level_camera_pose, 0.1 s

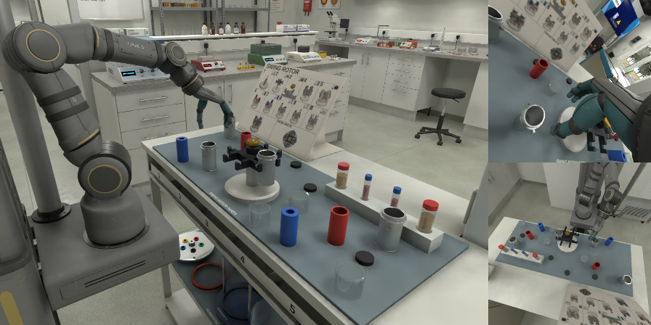R -86 301 923, 1 100 -1, 97 -1 25, 59, tips 13 3 104, 18 75 105, 3 75 106. Base. Camera 462, 0 42 91, 100 -1 0
R479575481501600499597499525059t500500500i500500500m500500500 B500500500

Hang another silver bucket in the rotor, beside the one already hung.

R474580485500600500595500531060
